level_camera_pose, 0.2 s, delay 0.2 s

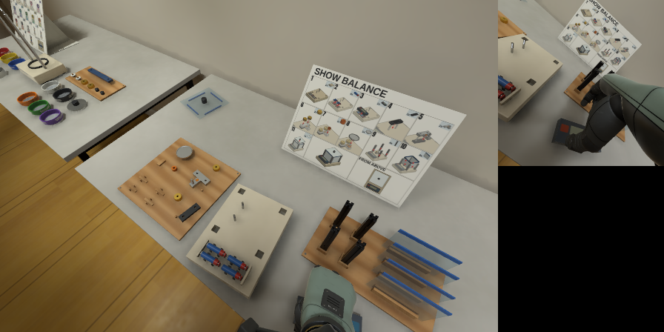R 110 562 76, 0 100 1, 51 0 86, 47, tips 20 10 148, 20 101 150, 8 53 90, -13 49 80. Base. Camera 661, -2 79 61, 100 3 0
R527640269500600501551500586047t500500500i500500500m500500500r500500500 B500500500

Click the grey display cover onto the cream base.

R537645264500600500534500594047
